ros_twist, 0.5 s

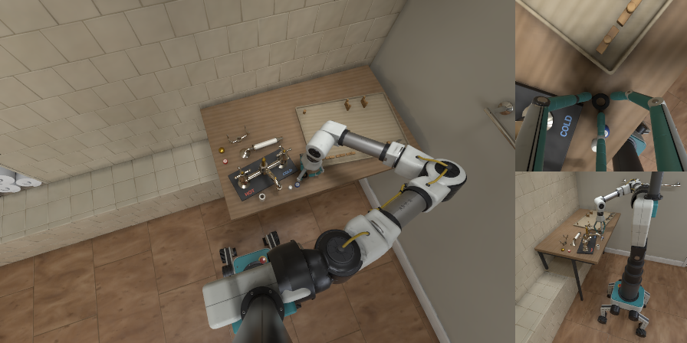R 388 -347 773, 0 0 -100, -100 -3 0, 40, tips 0 -27 199, 23 13 200, -22 13 200. Base. Camera 83 -27 1816, 34 -10 -93, -30 -95 0

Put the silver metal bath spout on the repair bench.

twist: {linear: {x: 0.000, y: 0.000, z: 0.036}, angular: {x: 0.00, y: 0.00, z: 0.00}}
gripper: {position: 0.044}
thumb: {thumb_x: 0.000, thumb_y: 0.000, thumb_z: 0.000}
index: {index_x: 0.000, index_y: 0.000, index_z: 0.000}
middle: {middle_x: 0.000, middle_y: 0.000, middle_z: 0.000}
cmd_vel: {linear: {x: 0.000, y: 0.000}, angular: {z: 0.000}}
